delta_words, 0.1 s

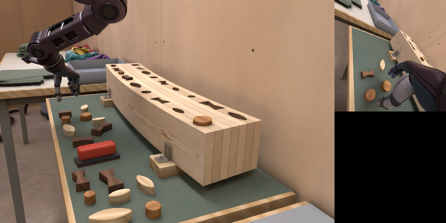R -337 269 998, 1 100 0, 44 -1 90, 59, tips 12 3 105, 20 75 105, 5 75 105, -9 34 55, -18 33 50. Base. Camera 1126, 0 31 95, 100 -1 0

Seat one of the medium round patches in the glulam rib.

R left 10 down 37 near 9 ccw 4 open 1t500500500i500500500m500500500r500500500l500500500 B500500500
